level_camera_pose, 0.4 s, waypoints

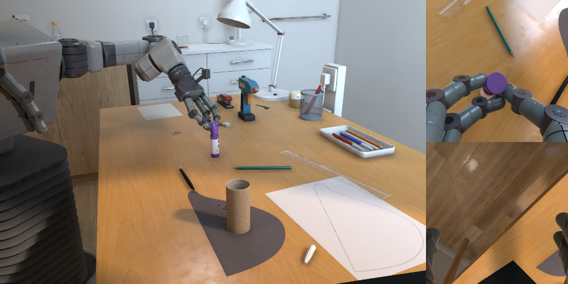R -314 157 446, 0 100 0, 47 0 88, 126, tips 0 -75 146, 12 74 147, -12 74 147. L -21 297 905, 48 76 -44, -50 -17 -85, 4, tips 0 13 145, 12 -18 146, -12 2 140. Camera 390, -1 36 93, 100 3 0
R421539362500600500547500588126t500500500i500500500m500500500 L495574476548576456450483415004t500500500i500500500m500500500

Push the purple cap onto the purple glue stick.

L495574476548576456450483415000t500481492i500528486m500499500
